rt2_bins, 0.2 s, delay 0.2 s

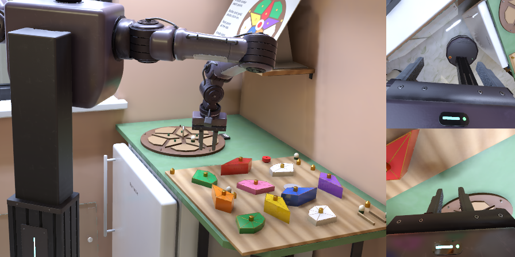R 372 -340 71, 21 6 -98, -28 96 0, 31. L 358 216 415, 0 0 -100, 0 -100 0, 110. Base. Camera -1447 -762 755, 92 24 -32, 27 -96 5

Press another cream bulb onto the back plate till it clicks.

0 93 109 129 125 136 152 183 128 128 128 128 128 128 0 128 128 128
